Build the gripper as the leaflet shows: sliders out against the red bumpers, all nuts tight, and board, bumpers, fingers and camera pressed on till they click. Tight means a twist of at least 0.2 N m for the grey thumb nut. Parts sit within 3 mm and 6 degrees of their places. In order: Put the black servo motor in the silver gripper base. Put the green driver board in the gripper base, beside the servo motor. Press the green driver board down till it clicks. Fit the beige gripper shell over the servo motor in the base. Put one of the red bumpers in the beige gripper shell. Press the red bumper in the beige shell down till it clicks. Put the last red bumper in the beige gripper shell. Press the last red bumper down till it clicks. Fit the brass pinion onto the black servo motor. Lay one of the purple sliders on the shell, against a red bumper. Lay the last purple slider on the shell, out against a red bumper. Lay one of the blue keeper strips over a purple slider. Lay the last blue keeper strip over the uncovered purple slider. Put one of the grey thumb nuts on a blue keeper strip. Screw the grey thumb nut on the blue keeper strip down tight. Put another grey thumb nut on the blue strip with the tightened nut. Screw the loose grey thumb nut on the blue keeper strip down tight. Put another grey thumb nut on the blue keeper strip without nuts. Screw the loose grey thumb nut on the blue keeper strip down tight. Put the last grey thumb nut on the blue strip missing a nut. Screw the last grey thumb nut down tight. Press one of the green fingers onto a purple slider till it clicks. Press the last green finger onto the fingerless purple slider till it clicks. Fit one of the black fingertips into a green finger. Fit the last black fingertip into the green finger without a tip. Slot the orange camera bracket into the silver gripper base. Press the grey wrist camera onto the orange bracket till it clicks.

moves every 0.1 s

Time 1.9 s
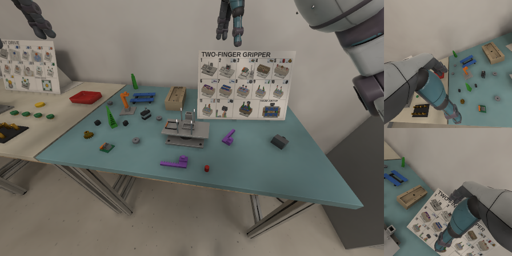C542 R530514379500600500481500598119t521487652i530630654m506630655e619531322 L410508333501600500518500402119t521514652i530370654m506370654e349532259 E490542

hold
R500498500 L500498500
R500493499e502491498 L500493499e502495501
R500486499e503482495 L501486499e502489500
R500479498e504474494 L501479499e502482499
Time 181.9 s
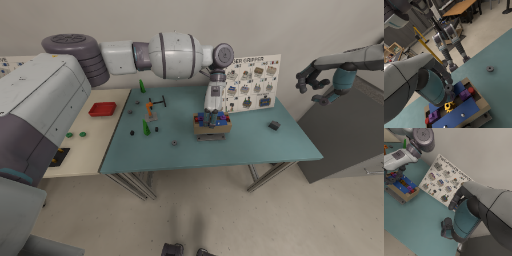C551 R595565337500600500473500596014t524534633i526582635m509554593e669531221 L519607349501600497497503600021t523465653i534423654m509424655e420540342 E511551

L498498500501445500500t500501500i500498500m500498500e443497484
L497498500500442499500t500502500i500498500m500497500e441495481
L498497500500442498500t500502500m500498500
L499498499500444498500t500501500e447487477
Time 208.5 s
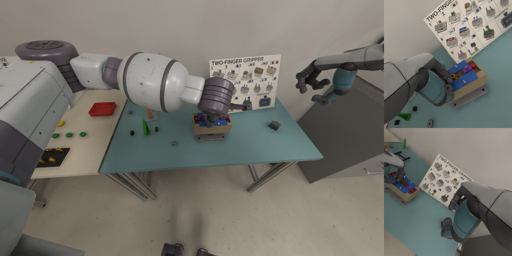C551 R595565337500600500473500596014t524534633i526582635m509554593e669531221 L519608349500600501506501400022t522463653i533421654m509421654e407542339 E511551

L500500500500504500500t499501500i500503500m500504500e496496499
L500501500500521500500i500503501m500504501e477491492
L500501500499541500500m500499501
L498500500499551499500t500499500i500499500m499500500e444492475
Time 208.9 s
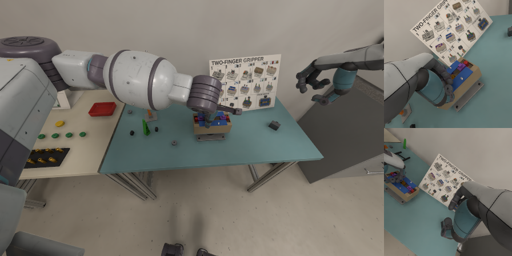C551 R595565337500600500473500596014t524534633i526582635m509554593e669531221 L519608349499600501470500405022t521465653i533424655m509422655e399539335 E511551

L498500500499552498500t501489498i500502499m500504498
L499499500499547498500t502480495i499507497m499510496
L500501500499541498500t502474492i498511496m499512495e474489485
L500501501499537498500t501478492i498511496e485480490
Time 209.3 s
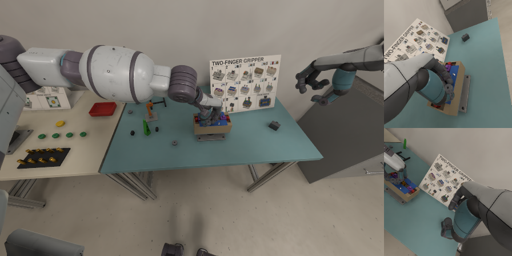C551 R595565337500600500473500596014t524534633i526582635m509554593e670531221 L519608349500600501420501441016t522461653i533424654m508424654e384536328 E511551

L500500501499535499500t501478493i498511497
L500500501498533499500m500510496
L501500501498532499500t500479493
L501500501499532499500e505500503
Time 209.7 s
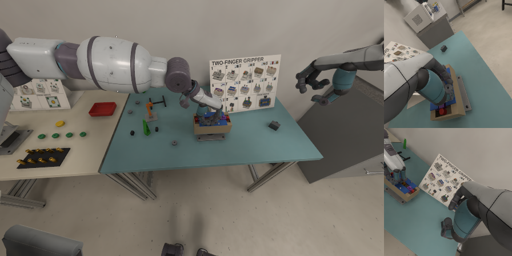C551 R595565337500600500473500596014t524534633i526582635m509554593e670531221 L518607349501600500402501482016t522461653i533424654m508425654e382530326 E511551

L501501501499532499500t500480494i499509497m500509497e510502506
L501501501499533499500t500481494
L501500501499534500500t500482494m500508497
L501500501499536500500i499508497e521520512
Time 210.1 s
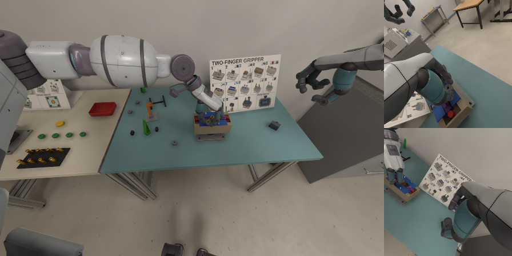C551 R595565337500600500473500596014t524534633i526582635m509554593e670531221 L518607349502600500404502528016t522461653i534424654m508425654e386534329 E511551

L502501501499542500500t499483495
L502501501499549500500e542517520
L502501501499555501500
L502500501499558501500e560507523
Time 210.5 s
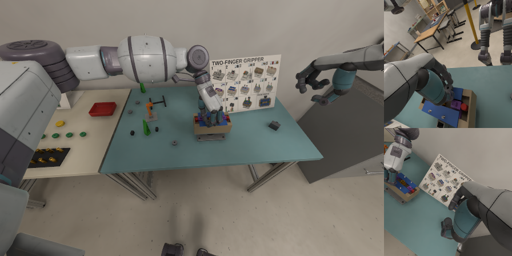C551 R595565337501600500473500596014t524534633i526582635m509554593e670531221 L519608350503600499444503583016t522461653i534424654m508424654e400541336 E511551

L503501500499559501500e564502521
L503501500499559502500
L502500500500544502500e547497511
L502500500500521502500
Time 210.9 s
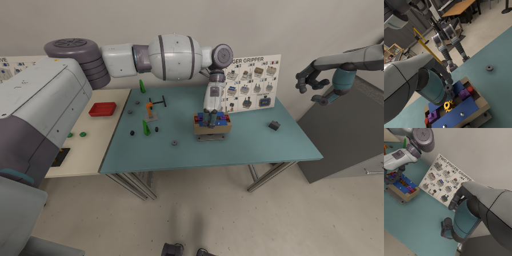C551 R595565338500600500473500596014t524534633i526582635m509554593e669531221 L519608349502600497509503600016t522461653i534424654m508424654e421542342 E511551

hold
hold
hold
Lt499489497i499506499m500505498
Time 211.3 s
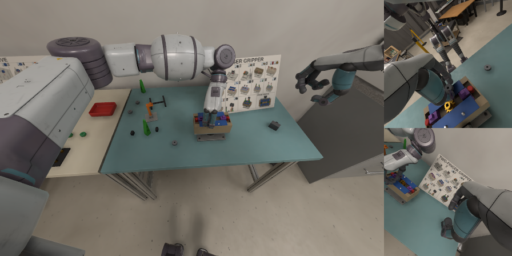C551 R595565338500600500473500596014t524534633i526582635m509554593e670531221 L519608349501600497510503600017t522461653i534424654m508424654e423542343 E511551

Lt500497500i500501500m500501500
L501501500500499500500t500501500i500499500m500499500
L501501500500495500500
L500500500500477500500t499501500m500499500e479501496
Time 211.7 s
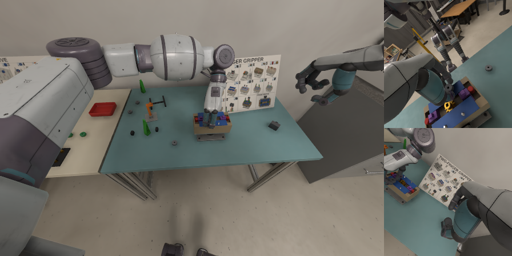C551 R595565338500600500473500596014t524534633i526582635m509554593e670531221 L519608349500600497504503600020t523463653i534422654m508423655e423542343 E511551

L500499499500457500500i500499500m500499500
L498498500500445500500t500503500i500497500m500497500e445499485
L498498499500442499500
L498498499500442499500t501502499e441490478
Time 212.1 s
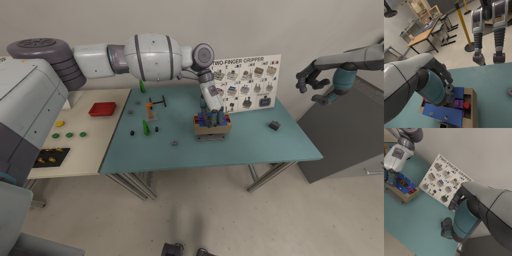C551 R595565338500600501473500596014t524534633i526582635m509554593e670531221 L519607349500600498435501576026t522466653i534419654m508420655e405541338 E511551

L498499498500444498500t500500499m500498500
L499498499501451498500t499500500i499500500e456482479
L499499499501459498500
L500499500501464498500i499499500e479477487
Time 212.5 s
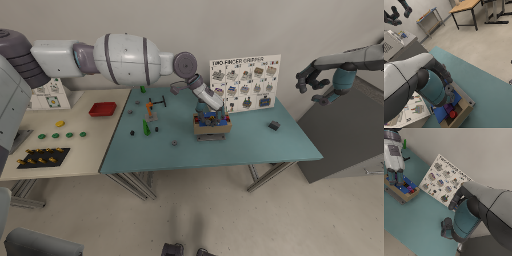C551 R595565338500600501473500596014t524534633i526582635m509554593e670531221 L519607349501600499402501521027t522466653i534419654m509419655e388534330 E511551

L500500500501466499500
L500499499501468499500
L500500498500470499500
L500500498501471499500e490506495
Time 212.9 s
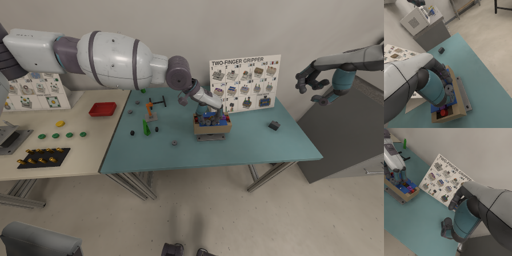C551 R595565338500600500473500596014t524534633i526582635m509554593e669531221 L519607349501600499402501478027t522466653i533418654m509419655e384526327 E511551

L500500499501469500500e491527497
L500501500501465500500e496544500
L500500501501463500500e503550502
L500501500502460500500
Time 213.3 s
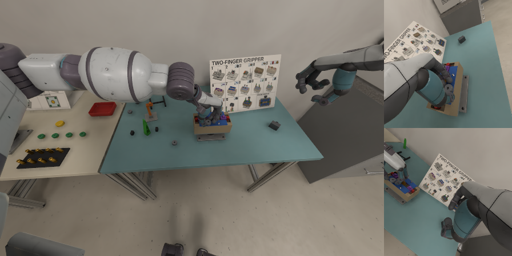C551 R595565337500600500473500596014t524534633i526582635m509554593e670531221 L519607349501600499424500435027t522466653i533418654m509419655e382540326 E511551

L501500500502455500500
L502501500502454500500
L502500500502468501500
hold
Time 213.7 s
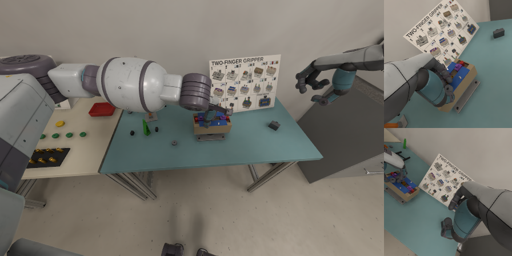C551 R595565338500600500473500596014t524534633i526582635m509554593e669531221 L519607349501600500465501406027t522466653i533418654m509419655e392548332 E511551

L499500500501497502500
hold
hold
Lt500497500i500503500m501503500
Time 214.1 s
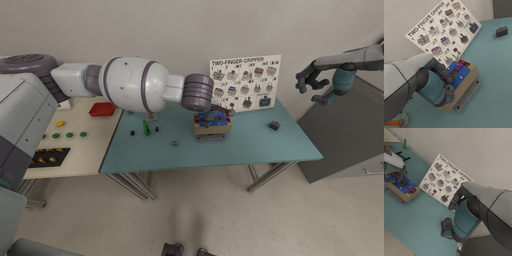C551 R595565338500600500473500596014t524534633i526582635m509554593e670531221 L519607349500600501466501406027t522466653i533418654m509419655e394548333 E511551

L501501500500501500500t500495500i500504500m501505500
Li500504500m500505500
L499500500500504500500t500501500i500505500m500505500
L499500500499520500500t500501500i500505500m500500499e481494491
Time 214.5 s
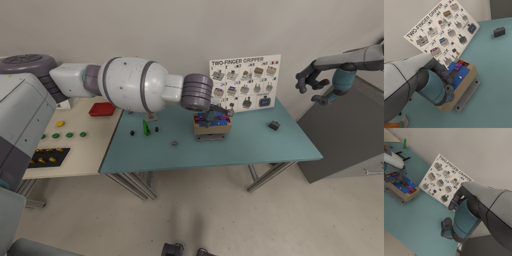C551 R595565338500600500473500596014t524534633i526582635m509554593e669531221 L519607349500600501461501408021t522464654i533423655m509422655e393548332 E511551

L499501500499538500500t500494498i500501499m500503498
L499501500499544499500t501483496i499504498m499507497e468487483
L499500500499541499500t502475492i499509496m499512495e475482487
L499499500499539499500t502475492i498511496m499513495e483481491
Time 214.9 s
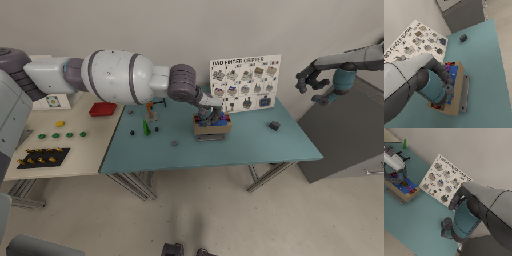C551 R595565338500600501473500596014t524534633i526582635m509554593e670531221 L519608349500600500418500443017t522460653i534424654m509423654e383543327 E511551

L500500501499537499500i498512496
L500500501499535498500
L500499502499534498500t501477492
L500500502499534499500t501478493i499510497m500511496e508499505
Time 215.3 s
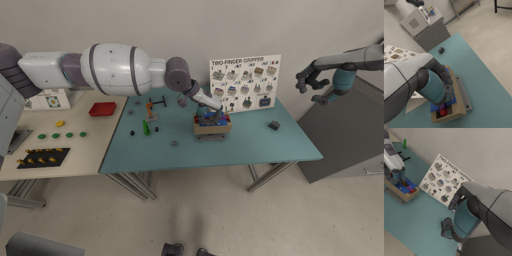C551 R595565337500600500473500596014t524534633i526582635m509554593e670531221 L518607349502600500401502489016t523461653i533424654m508424654e381540326 E511551

L501500501499535500500e515500509
L501500501499536500500t500479493i499510497
L501500501498536500500t499480493i498509497e522513512
L501500501498541500500t499481494i498508497m500510496
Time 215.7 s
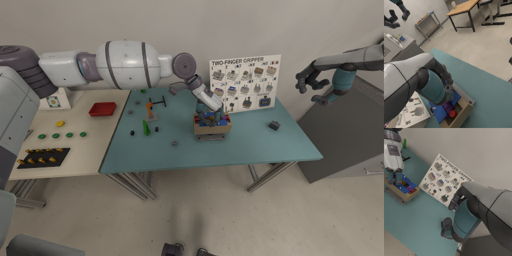C551 R595565338500600500473500596014t524534633i526582635m509554593e670531221 L518608349502600499407502538016t523461653i534424654m509424654e387542329 E511551

L502500501499548500500e541513520
L502501501499554500500t499482495m499510496
L502500501499557501500i499508498m499509496e559505523
L503500501500559501500
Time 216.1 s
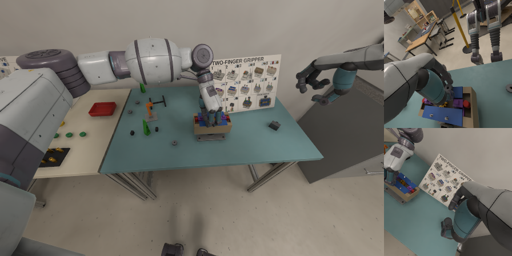C551 R595565337501600500473500596014t524534633i526582635m509554593e670531221 L518607349503600497458503591016t523461653i534424654m508424654e405547337 E511551

L503501500500560501500e565496519
L503501499500548502500t498484494
L503500499500526502500
L502500499500508502500t498484495i498507498m500508497
